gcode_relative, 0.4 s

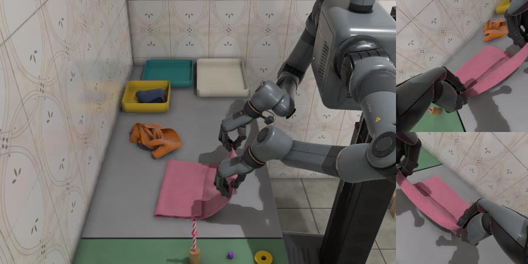R 372 48 934, -1 0 -100, 100 9 -1, 1, tips 17 39 123, 24 56 124, 6 57 124, -13 51 121. L 370 253 937, -2 0 -100, -100 7 2, 1, tips 18 -41 122, 25 -59 125, 6 -58 124, -13 -52 121. Base. Camera 380 1099 1734, 8 -81 -58, -99 -10 0

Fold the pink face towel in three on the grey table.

T1 G91 G1 X2.7 Y-0.2 Z2.4 A0.0 B0.2 C0.1 S0.0
T2 G91 G1 X2.8 Y-0.1 Z2.2 A0.0 B0.0 C0.0 S0.0
